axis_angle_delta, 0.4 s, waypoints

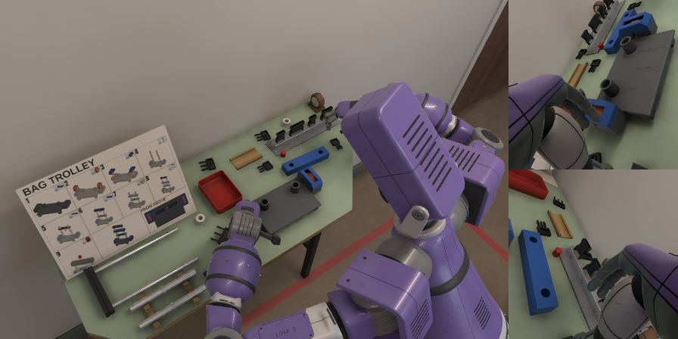R 470 -384 113, 17 -3 -98, 89 44 14, 54, tips 15 12 124, 23 81 125, 6 81 125, -10 40 66. L 462 107 104, 11 0 -99, -53 85 -5, 54, tips 15 -12 124, 24 -81 125, 6 -81 126, -10 -40 66. Base. Camera 59 634 1223, 37 -49 -79, -77 -63 3

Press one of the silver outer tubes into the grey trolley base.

right position: 0.0 0.0 -0.1; rotation: -0.68 0.72 -0.16 0.1; thumb: 0.0 -0.1 0.0; index: 0.0 0.0 0.0; middle: 0.0 0.1 0.0; ring: 0.0 0.0 0.0
left position: 1.3 14.5 -0.1; rotation: -0.05 0.14 0.99 22.4; gripper: 5.4; thumb: 0.0 0.0 0.0; index: 0.0 -0.1 0.0; middle: 0.0 0.0 0.0; ring: 0.0 -0.1 -0.1
base: 0.0 0.0 0.0
